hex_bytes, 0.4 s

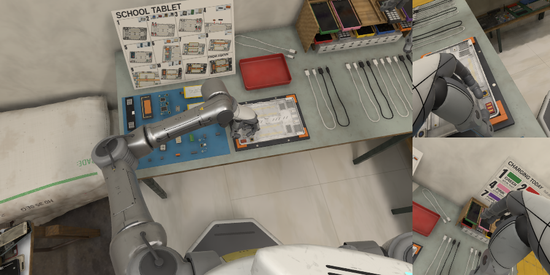R 430 490 460, 0 100 0, -6 0 100, 104, tips 9 -10 133, 25 112 135, 7 113 135, -11 113 131. L 122 912 357, -2 94 -33, -97 -10 -21, 9, tips 17 -33 123, 18 -69 124, 7 -47 80, -11 -43 71. Base. Camera 956, -1 93 36, 100 1 0

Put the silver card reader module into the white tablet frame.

800800800800800800000800800800800800800800800800800800800767AEA7A586F7A5856E617FB8067F38007F27F4800800800800800800800800800
